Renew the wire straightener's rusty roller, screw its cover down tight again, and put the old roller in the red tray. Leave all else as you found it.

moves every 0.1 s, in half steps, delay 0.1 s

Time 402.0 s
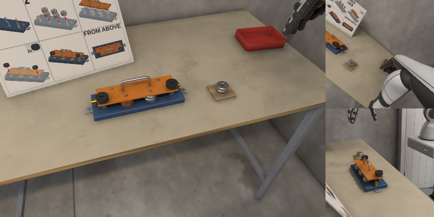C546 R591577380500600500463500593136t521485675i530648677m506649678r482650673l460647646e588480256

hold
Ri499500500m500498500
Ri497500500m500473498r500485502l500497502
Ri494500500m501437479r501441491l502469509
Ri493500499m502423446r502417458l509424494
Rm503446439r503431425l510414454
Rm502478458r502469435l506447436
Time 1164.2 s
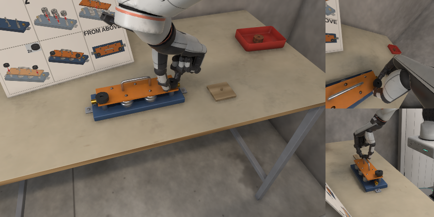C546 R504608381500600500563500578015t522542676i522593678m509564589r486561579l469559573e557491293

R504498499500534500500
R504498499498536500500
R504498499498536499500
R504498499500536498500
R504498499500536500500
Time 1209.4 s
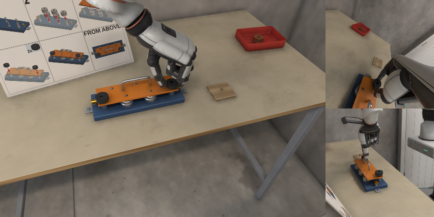C546 R504608381500600500600500504016t522541676i522592678m509564589r486561580l469560573e543507308

R504500501500536500500
R506502499498536500500
R506502499498536500500
R504500501498536500500t501510498i501494498
R504500501498536500500
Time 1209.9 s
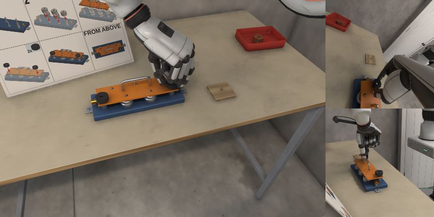C546 R504608382500600500595500470016t521540676i522591678m509564588r486561580l469560573e540515314

R506500500500534500500
R506500499500530500500
R506500499500526500500
R506500500498516500500
R506500500498508500500
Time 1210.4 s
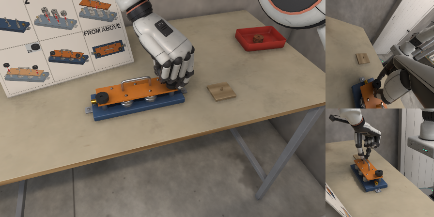C546 R504608382500600500582500443016t520540676i522591677m509564589r486561580l469560573e541520320

R506500500500504500500
hold
Rt504511498i500495499
hold
R502498500500500500500
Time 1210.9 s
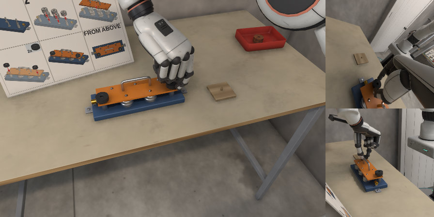C546 R504608382500600500579500439016t520540676i522591677m509564589r486561580l469560573e541521321

hold
hold
hold
R502498500500500500500
hold
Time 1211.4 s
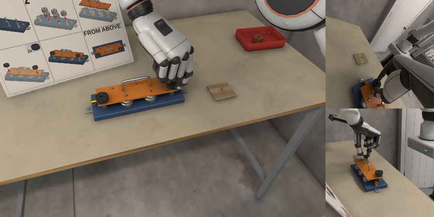C546 R504608382500600500579500439016t522540676i522592678m509564589r486561580l469560573e541521321

R504498499
hold
Rt501508499i501495499
Rt500503500i500498500
Rt500499500i500501500
Ri500501500r501500500l499500500
Rt500498500i500502500
Rt500498500i500503500
Rt500495500i500505500m500499503r499499502l501500502
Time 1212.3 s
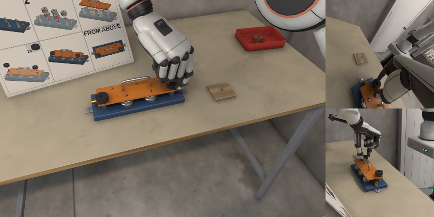C546 R504607382500600500579500439020t522538677i522594678m509564589r486561580l468560573e540521321

Rm500499508r499498506l502498504
Rm500497510r499498505l502497508
Rt500499500i500501500m500499510r500498509l501498505
Rm500500503
R504500499500494500500m500500503r500499507l500500502
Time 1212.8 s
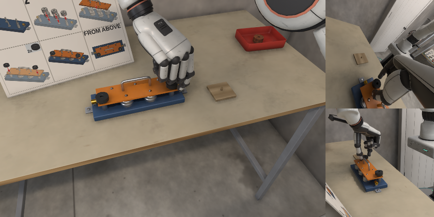C546 R504608382500600500579500439025t522534677i522599678m509561600r486558589l469557580e540521321

R506500500500486500500m500500503r500500503l500500502
R506500499500476500500r500500502l500500502
R504498499500468502500m500501503r500500501l501500502
R501496498500462502500m499501503
R504496499500456500500
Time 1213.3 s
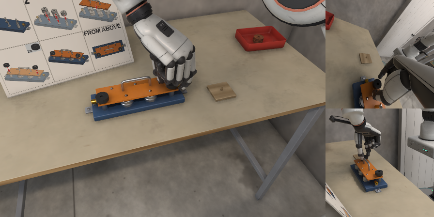C546 R504608382499600500590500456026t522533677i522599678m509561604r486557594l469557583e540518318

R501498498502454500500l500499501
R501498498502454500500
R501496498502454500500
R502496500502454500500l501499501
R504496499500454500500
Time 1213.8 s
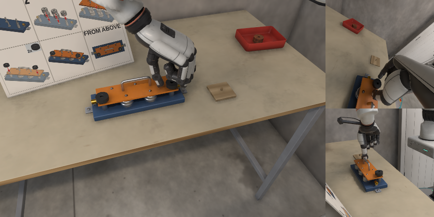C546 R504608382500600500600500499026t522533677i522600678m508562605r486557594l469556584e542510310

R504496499500454500500
R501496498502454500500
R501496498502454500500
R502498500502454500500
R504498499502454501500
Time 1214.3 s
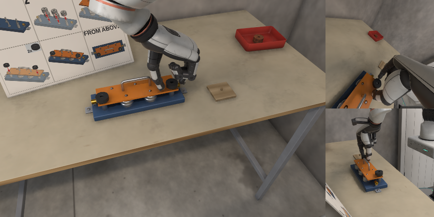C546 R504608381500600499592500539026t522533677i522600678m508562605r486557594l470555585e547501302

R504498499500454502500
R504496499500454500500
R504496499502454500500
R501496498502454501500
R503496497500454502500
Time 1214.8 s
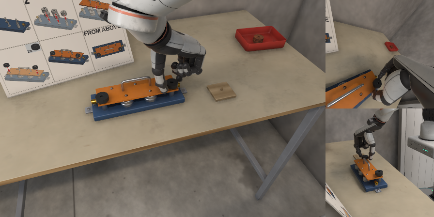C546 R504608381501600499563500577026t522533677i522600678m508562605r486557594l470555585e554493294

R504498499500454502500
R504498499500454502500
R504496499500454502500
R504496499500454502500
R504498499500454502500
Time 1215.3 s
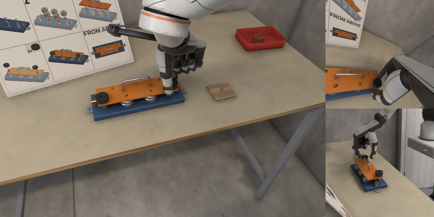C546 R504608380501600499523501597026t522533677i522600678m508562605r486557594l470555585e563488289

R504498501500456502500
R504496501500456502500
R504496501501460504500
R504496499501464504500
R504498499500474502500
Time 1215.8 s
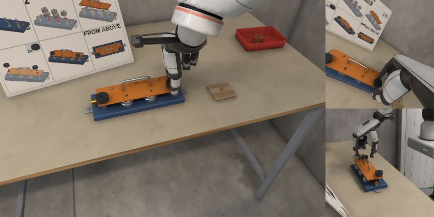C546 R505608380500600499485501599026t522533677i522600678m508562605r486557594l470555585e570485285

R502496501500486502500
R502498501
hold
hold
Rt499503500i499498500
Rt500509500i500492500
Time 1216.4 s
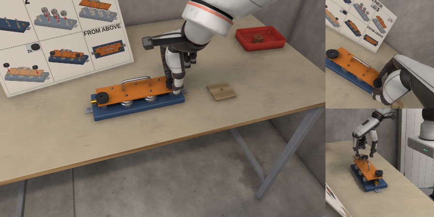C546 R505608381500600500472500596026t522533677i522600678m508562605r486557594l470555585e572484285

Rt500513500i500489500
Rt500511500i500488500
Rt500500499i500497499m500500499r500500499
Rt500502498i501494498m500500497r500500497l500501497
Rt501507497i502491497m500500495r500500496l501501496
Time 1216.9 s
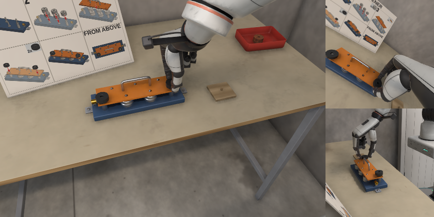C546 R505608381499600500472500596015t521542677i521595679m509562605r486557594l470555584e572484285

Rt501507498i501491497r500500496
Rt501509498i501489497m500500495r500500496l501501496
Rm500500496r500500496
Rm500500496r500501496l501501497
Rm500500496r500501496l500501497
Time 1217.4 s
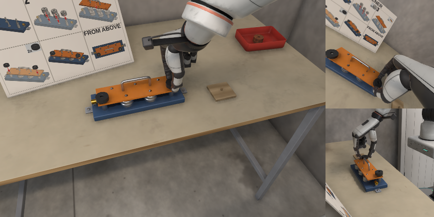C546 R505608381500600500472500596014t522543676i522594678m509562598r486557587l470557578e572484285

Rm500500496r500501496l500501497
Rm500500496r500501496l500501497
R501498498500504500500m500500496r499501496l500501497
R501498498500508500500
R501498498500516500500m500502498r499502498
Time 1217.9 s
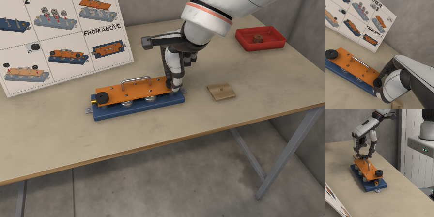C546 R505608381500600500474500597014t521543676i522594678m509562591r486559581l469559573e572484285

R501498498500524500500
R501498498500532500500
R501498498500536500500
R501498498500538498500
R501498498500536498500
